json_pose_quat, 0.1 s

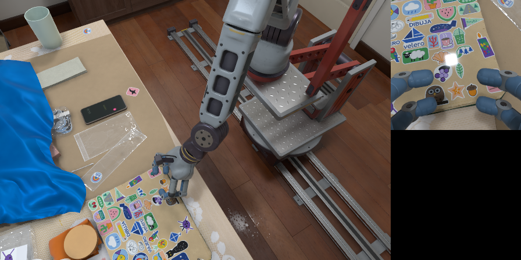R 862 233 68, 56 -9 -82, -17 -98 -1, 46, tips 18 -31 131, 18 31 131, -18 31 130, -18 -31 131. Camera 931 542 850, -27 -46 -85, -87 50 0
{"arm": {"position": [0.862, 0.233, 0.068], "rotation": [0.020, 0.951, -0.085, 0.298], "gripper": 0.046, "thumb": [0.018, -0.031, 0.131], "index": [0.018, 0.031, 0.131], "middle": [-0.018, 0.031, 0.130], "ring": [-0.018, -0.031, 0.131]}}

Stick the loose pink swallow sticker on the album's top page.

{"arm": {"position": [0.856, 0.181, 0.072], "rotation": [0.034, 0.948, -0.117, 0.295], "index": [0.018, 0.031, 0.130], "middle": [-0.018, 0.030, 0.131]}}
